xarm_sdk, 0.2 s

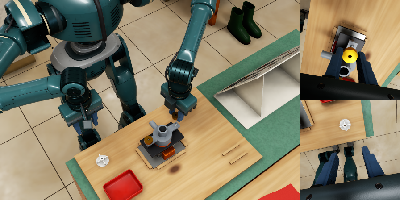R 415 -216 230, 0 0 -100, 0 -100 0, 44. L 508 55 175, 0 0 -100, 99 13 0, 27. Base. Camera 959 -367 1103, -48 34 -81, 57 82 0
right.set_servo_cartesian([414.6, -216.1, 230.4, -180.0, -0.1, 0.0])
right.set_gripper_position(341)
left.set_servo_cartesian([507.9, 55.1, 175.3, 179.9, 0.0, 97.3])
left.set_gripper_position(208)
base.move(0.0, 0.0, 0.0)

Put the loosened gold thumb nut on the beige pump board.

right.set_servo_cartesian([414.5, -216.0, 230.4, -180.0, 0.0, 0.0])
left.set_servo_cartesian([479.3, 75.5, 176.0, 180.0, 0.0, 77.1])
left.set_gripper_position(131)
base.move(0.0, -0.1, 0.0)
